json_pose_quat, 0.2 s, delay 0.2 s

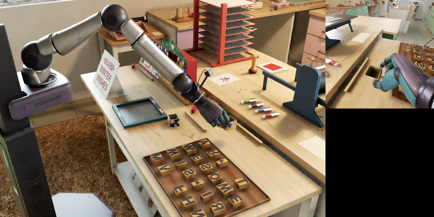R 539 -570 87, 56 -15 -82, -26 -97 0, 25, tips 15 19 124, 15 73 125, 6 44 63, -10 41 57, -22 41 52. Base. Camera -396 -1256 788, 58 66 -49, 74 -67 -3
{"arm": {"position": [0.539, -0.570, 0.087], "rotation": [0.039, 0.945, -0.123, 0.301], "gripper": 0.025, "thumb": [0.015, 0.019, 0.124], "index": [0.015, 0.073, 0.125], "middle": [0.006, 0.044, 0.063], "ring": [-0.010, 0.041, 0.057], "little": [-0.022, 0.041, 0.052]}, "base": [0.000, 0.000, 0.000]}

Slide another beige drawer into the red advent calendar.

{"arm": {"position": [0.535, -0.481, 0.119], "rotation": [0.038, 0.945, -0.123, 0.300], "gripper": 0.010, "thumb": [0.016, 0.031, 0.123], "index": [0.016, 0.060, 0.123], "middle": [0.006, 0.045, 0.063], "ring": [-0.010, 0.042, 0.056], "little": [-0.022, 0.042, 0.051]}}
